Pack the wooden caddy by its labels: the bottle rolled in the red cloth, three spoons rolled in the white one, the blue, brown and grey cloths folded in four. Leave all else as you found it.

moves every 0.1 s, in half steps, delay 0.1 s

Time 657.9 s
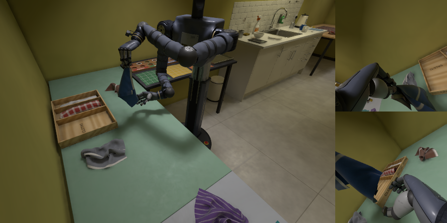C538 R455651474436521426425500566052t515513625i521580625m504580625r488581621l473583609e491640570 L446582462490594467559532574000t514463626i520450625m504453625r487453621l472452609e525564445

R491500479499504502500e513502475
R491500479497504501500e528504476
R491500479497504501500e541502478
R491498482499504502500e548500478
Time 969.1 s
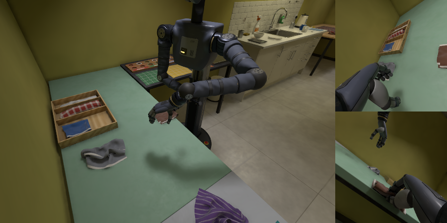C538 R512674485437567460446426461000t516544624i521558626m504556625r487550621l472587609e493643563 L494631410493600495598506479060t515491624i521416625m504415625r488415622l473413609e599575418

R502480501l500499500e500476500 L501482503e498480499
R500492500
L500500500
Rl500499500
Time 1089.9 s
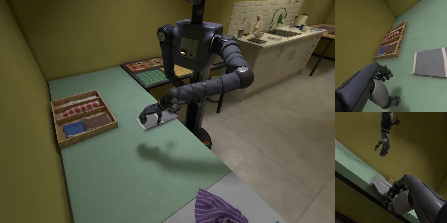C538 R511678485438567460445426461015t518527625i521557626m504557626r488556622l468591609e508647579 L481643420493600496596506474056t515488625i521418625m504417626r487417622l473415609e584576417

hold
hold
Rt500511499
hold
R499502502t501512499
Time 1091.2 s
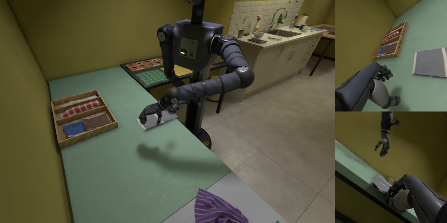C538 R511678485438567460445426461003t519540624i521558626m504557626r488556622l468590609e508647579 L481643420493600496596506474056t515488625i521418625m504417626r487417622l473415609e584576417

R502498501m500493499r500494499l503497500
R501498503t498507500i500498499m500493499r500495499l500501499
R501498503m500493499l500503498
R501498503m500495499l500505498
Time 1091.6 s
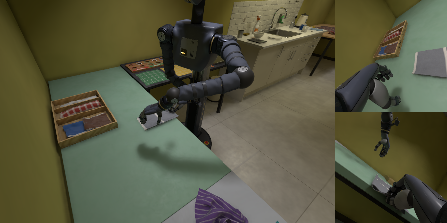C538 R511677486438567460445426461000t515540626i521556626m503553627r488549622l472582611e508647579 L481643420493600496596506474056t515488625i521418625m504417626r487417622l473415609e584576417

Rt501512496i499490498m501493497l500508498
R500500500t502519493i499486496m501491496
Rt503526490i499483495m502489495
Ri499484494m501489495
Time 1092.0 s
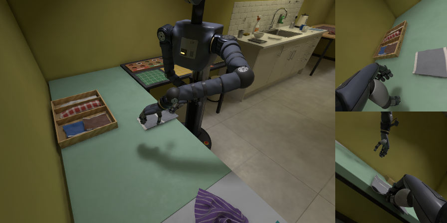C538 R511677486438567460445426461000t515541626i521554627m503552627r488547621l472589609e509647579 L481643420493600496596506474056t515488625i521418625m504417626r487417622l473415609e584576417

Rm501489495l501500500
hold
Rt502527490i497484494
hold
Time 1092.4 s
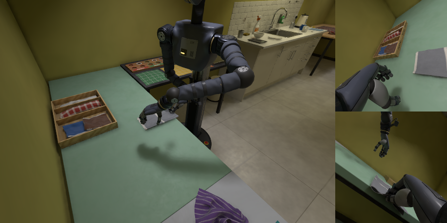C538 R511677486437567460445426461000t515542626i522554627m502550627r488547621l472590609e509647579 L481643420493600496596506474056t515488625i521418625m504417626r487417622l473415609e584576417

hold
hold
R500500500
R498494499501500498500
R495488497
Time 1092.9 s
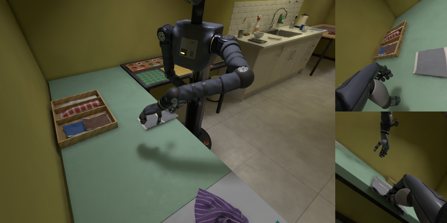C538 R511676485438567460445426461000t514542626i520554627m502550627r488547621l472590609e508647579 L481643420493600496596506474056t515488625i521418625m504417626r487417622l473415609e584576417

R491478495500500496500
R490468493501500494500
R489466492501500494500
R489468492501500494500
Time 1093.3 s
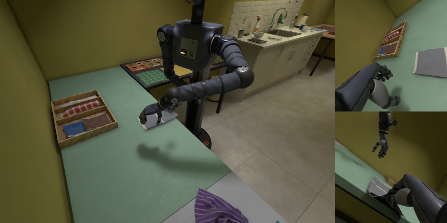C538 R509670484441570461442429460000t514542626i520554627m502550627r488547621l472590609e507647581 L481643420493600496596506474056t515488625i521418625m504417626r487417622l473415609e584576417

R487470491504500493500
R485468490505500491500
R483468489505500491500
R482470491507500490500
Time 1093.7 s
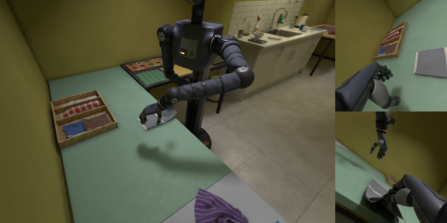C538 R506664482445575463438434458000t514542626i520554627m502550627r488547621l472590609e507647581 L481643420493600496596506474056t515488625i521418625m504417626r487417622l473415609e584576417

R481470488507500490500
R480472487506500489500
R478474486506500488500
R476476485509500487500e499500479
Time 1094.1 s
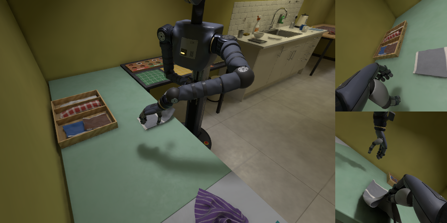C538 R502658479452582467432442454000t514542626i520554627m502550627r488547621l472590609e508647579 L481643420493600496596506474056t515488625i521418625m504417626r487417622l473415609e584576417

R475476483513500484500e501500476
R472478481512500481500e506502471
R471480482512500481500e507502470
R471484482511500483500e504502466
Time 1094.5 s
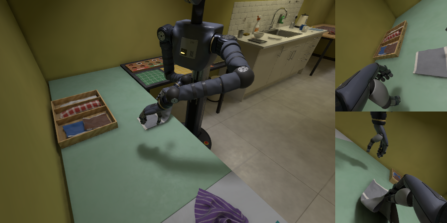C538 R496654476464590476425456450000t514542626i520554627m502550627r488547621l472590609e508648573 L481644420493600496596506474056t515488625i521418625m504417626r487417622l473415609e584576417

R473488483512502481500e490500459
R473492483515502481500e473500452
R473494483515500481500e463500449
R474496484513500480500e461500453
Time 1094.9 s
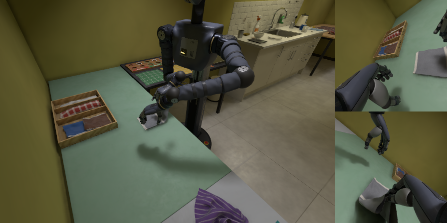C538 R490652472479597487419475446000t514542626i520554627m502550627r488547621l472590609e503648563 L481644420493600496596506474056t515488625i521418625m504417626r487417622l473415609e584576417

R478496486512500481500e462496456
R481496488510500485500e461494462 L500498500
R487496491508500489500e468494470
R492498494505500491500e479496480
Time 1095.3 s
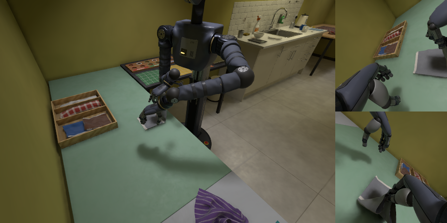C538 R487651470489599493418487445000t514542626i520554627m502550627r488547621l472590609e496647555 L481643420493600496596506474056t515488625i521418625m504417626r487417622l473415609e584576417

R495500497503500495500
hold
hold
hold
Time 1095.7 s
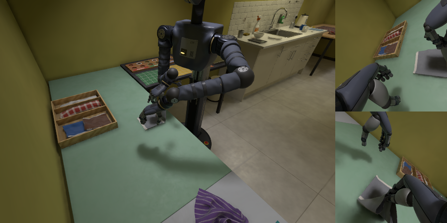C538 R487651470492599494417490445000t514542626i520554627m502550627r488547621l472590609e494647554 L481643420493600496596506474056t515488625i521418625m504417626r487417622l473415609e584576417

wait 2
R495500497503500495500e489498490
R489500494507498490500e481494481
R483500489510498485500e474490473
R478500486512500481500e476488467
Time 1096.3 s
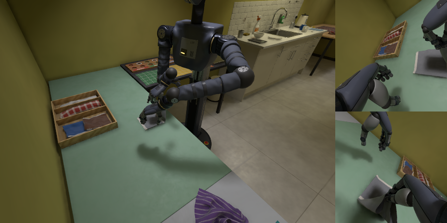C538 R485652469497600498417496444000t514542626i520554627m502550627r488547621l472590609e491646550 L481643420493600496596506474056t515488625i521418625m504417626r487417622l473415609e584576417

R476502485515500481500e476488465
R478502486514500478500e468486465
R478502486514500478500e472486467
R475504487515500481500e473484470
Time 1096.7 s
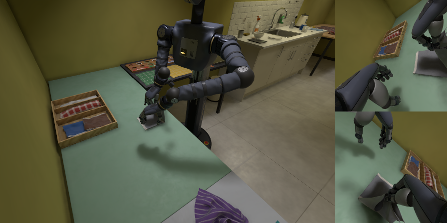C538 R481652466513599508418515445000t514542626i520554627m502550627r488547621l472590609e485643543 L481643420493600496596506474056t515488625i521418625m504417626r487417622l473415609e584576417

R476508485512500481500e466482473
R474512484512500481500t503526490e462482478
R473516486512500481500e461480480
R476518485512500481500e462480482
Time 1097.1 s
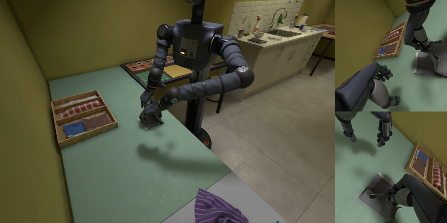C538 R476654463527595518422533447000t515542626i520554627m502550627r488547621l472590609e477638538 L481643420493600496596506474056t515488625i521418625m504417626r487417622l473415609e584576417

R478518486511500483500e461480484
R477518488510500485500e462480487
R479518489509500487500e465480489
R480520490508500489500e468480492
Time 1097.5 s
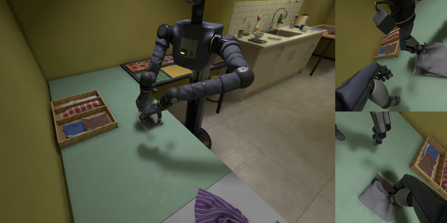C538 R471658460539588526427547450000t515542626i520554627m502550627r488547621l472590609e469634534 L481643420493600496596506474056t515488625i521418625m504417626r487417622l473415609e584576417

R485518490506500489500e474484493
R486516493505502491500e482488495
R489512494503500495500e484490496
R493508496502500496500e486492497
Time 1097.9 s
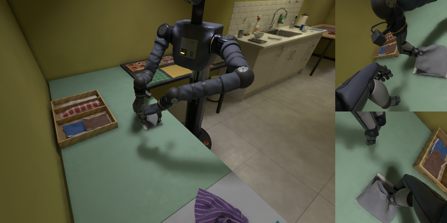C538 R468662458545584530430554453000t515542626i520554627m502550627r488547621l472590609e464631533 L481643420493600496596506474056t515488625i521418625m504417626r487417622l473415609e584576417

R496504498e492496498
hold
R500500500
hold
hold
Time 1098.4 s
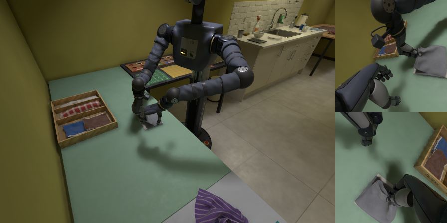C538 R468663458546583531431556453000t515542626i520554627m502550627r488547621l472590609e463630533 L481643420493600496596506474056t515488625i521418625m504417626r487417622l473415609e584576417

hold
hold
hold
hold
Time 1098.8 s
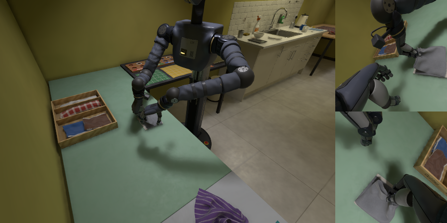C538 R468663458546583531431555453000t515542626i520554627m502550627r488547621l472590609e463630533 L481643420493600496596506474056t515488625i521418625m504417626r487417622l473415609e584576417

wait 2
R500502500
R497506496501498498500e489492499
R497510494e483488498
R494512495e486488497
R495514493501500498500e488490496
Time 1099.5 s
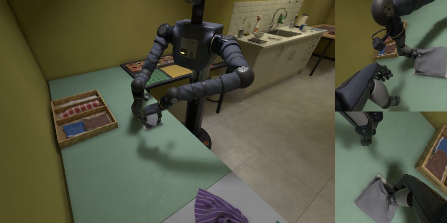C538 R467665457546583532432556453000t515543626i520554627m502550627r488547621l472590609e460628532 L481643420493600496596506474056t515488625i521418625m504417626r487417622l473415609e584576417

R495514493501498498500e489490494
R494514495501498498500e489490494
R494512495501498498500e489490494
R495512493501498498500e489490494
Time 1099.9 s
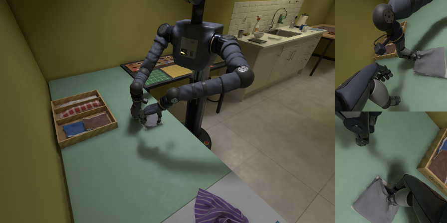C538 R466668455547582533433558453000t515543626i520554627m502550627r488547621l472590609e458626531 L481643420493600496596506474056t515488625i521418625m504417626r487417622l473415609e584576417

R496512495e489490494
R496506495e488490496
R497504496501498498500e490492497
hold
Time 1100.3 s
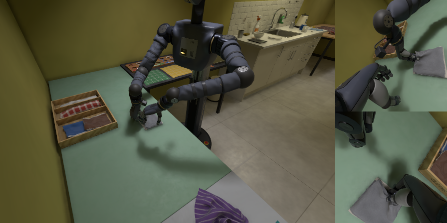C538 R465670454548581535435559452000t515543626i520554627m502550627r488547621l472590609e456624530 L481643420493600496596506474056t515488625i521418625m504417626r487417622l473415609e584576417

R500500500500500500500
hold
hold
hold
hold
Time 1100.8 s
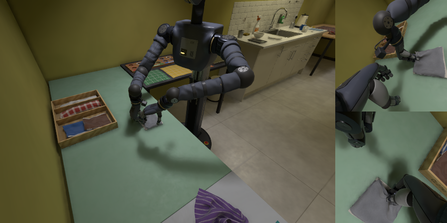C538 R465670454548581535435559452000t515543626i520554627m502550627r488547621l472590609e456624530 L481643420493600496596506474056t515488625i521418625m504417626r487417622l473415609e584576417

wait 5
L500500500
hold
hold
hold
R496500498t503525490m502491495
R493500496499500502500t502515494i500491496m502498497r499505501l499497501e490490497
R492498494t501497498i501504499m501509498r499512501l502486501e484484496
R491498495t500486499i501511499m501513500r499516501l502481500e486486497
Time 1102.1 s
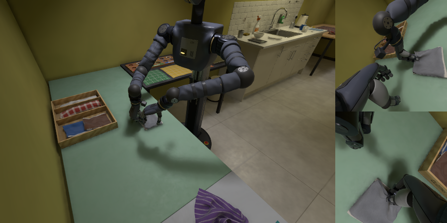C538 R464670454547581534434558452000t515541625i521555627m503552626r487552622l472584610e454622530 L481643420493600496596506474056t515488625i521418625m504417626r487417622l473415609e584576417

R493500496499500502500t501485498i500508497m501514499r499514500l501488500
R494500495i500511499m501510500r501508500l499496500
Rt500495500i500505500m500504500r500505500l500498500
Rm500501500r501502500l500497499
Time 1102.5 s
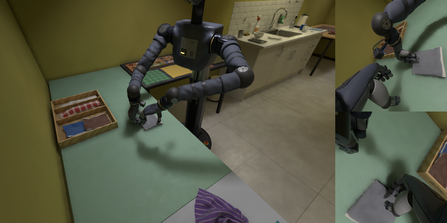C538 R462670453546582534434558452024t515527624i521566625m504567625r487565622l472572610e453621529 L481643420493600496596506474056t515488625i521418625m504417626r487417622l473415609e584576417

hold
hold
R495498497499502502500
R488498494498502504500
R483496489495500504500
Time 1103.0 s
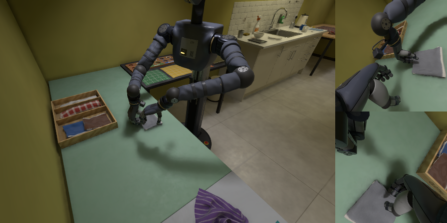C538 R461670452545583533432556452024t515527624i521567625m504566625r488566622l472569609e453621529 L481643420493600496596506474056t515488625i521418625m504417626r487417622l473415609e584576417

R482494486495500506500
R483492489494500508500
R487490491493500510500
R489486494491500513500
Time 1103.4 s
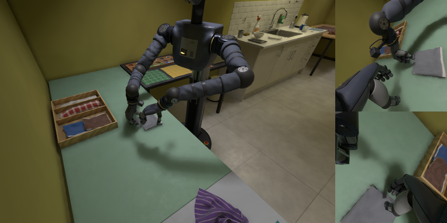C538 R457668449541587529430550450024t515527624i521567625m504566625r488566622l472569609e452620529 L481643420493600496596506474056t515488625i521418625m504417626r487417622l473415609e584576417

R493482496488500514500
R495480497488500514500
R496480498491500513500
R500484500494500511500
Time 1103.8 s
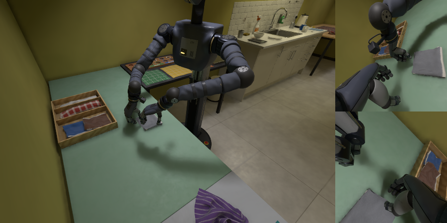C538 R456664448531593522425538446024t515527624i521567625m504566625r488566622l472569609e450620531 L481643420493600496596506474056t515488625i521418625m504417626r487417622l473415609e584576417

R502488501496500507500
R500494500496500503500
hold
hold
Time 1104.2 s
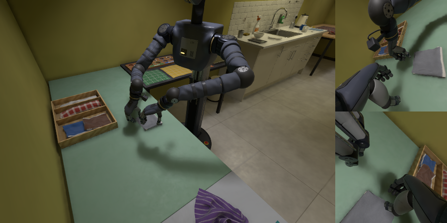C538 R456663448528594519424534445024t515527624i521567625m504566625r488566622l472569609e450620532 L481643420493600496596506474056t515488625i521418625m504417626r487417622l473415609e584576417

hold
R510496507498500504500t500492500i500508500m500509500r500509500l500508500
R521494516496500507500t500483500i500517500m500517500r500515500l500517500
R533494524494502511500t500484500i500516500m500516500l501514500
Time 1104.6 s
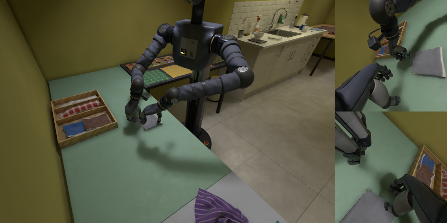C538 R458662450525595517422530445047t515516625i521578625m504578625r487577622l472582610e450621534 L481643420493600496596506474056t515488625i521418625m504417626r487417622l473415609e584576417

R542492528492502511500r500510499
R545494530491500513500l500503500e502516526
R542498531493500514500e502514522
R542502531494502512500e508516520
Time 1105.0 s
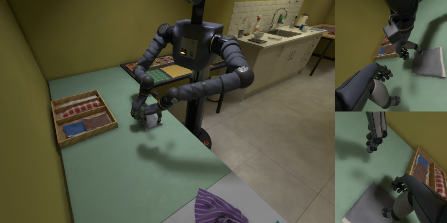C538 R466661456516598511420519444059t515510624i521584625m504584625r487584621l472587610e451625539 L481643420493600496596506474056t515488625i521418625m504417626r487417622l473415609e584576417

R542506528493502510500
R542512528494502508500
R542516528495502509500
R536518526495500509500
